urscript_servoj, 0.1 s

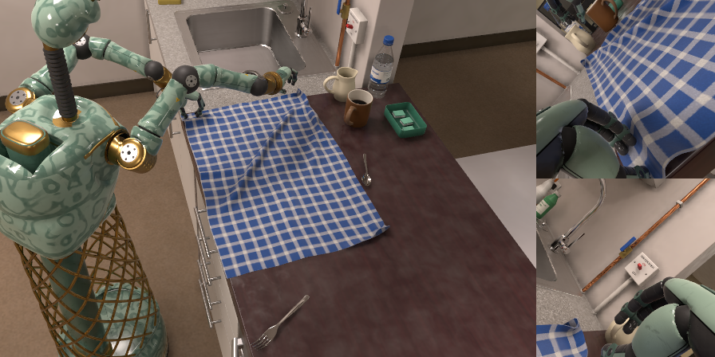R joints 130 4 -38 73 -66 30 81, 592 -355 116, 49 -7 -87, 86 -12 50, 22, tips 13 22 104, 18 57 105, 4 57 105. L joints 112 -1 69 83 87 44 -131, 427 -112 13, 1 -1 -100, -74 68 -2, 23, tips 13 -22 104, 18 -57 105, 4 -57 105. Torso joints 682. Camera -709 -927 1173, 63 30 -72, 48 -88 5
servoj([2.2688, 0.0658, -0.6623, 1.2659, -1.1528, 0.5305, 1.4115]) # right
rq_move(185) # right
set_thumb([0.013, 0.022, 0.104]) # right
set_index([0.018, 0.057, 0.105]) # right
set_middle([0.004, 0.057, 0.105]) # right
servoj([1.9626, -0.0143, 1.2081, 1.4450, 1.5155, 0.7701, -2.2880]) # left
rq_move(183) # left
set_thumb([0.013, -0.022, 0.104]) # left
set_index([0.018, -0.057, 0.105]) # left
set_middle([0.004, -0.057, 0.105]) # left
set_torso([0.682])

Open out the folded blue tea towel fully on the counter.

servoj([2.3246, 0.0829, -0.7005, 1.3745, -1.1585, 0.5404, 1.3894]) # right
rq_move(113) # right
set_thumb([0.013, 0.009, 0.104]) # right
set_index([0.018, 0.069, 0.105]) # right
set_middle([0.004, 0.070, 0.105]) # right
servoj([1.9635, -0.0143, 1.2070, 1.4477, 1.5120, 0.7690, -2.2836]) # left
set_thumb([0.013, -0.021, 0.104]) # left
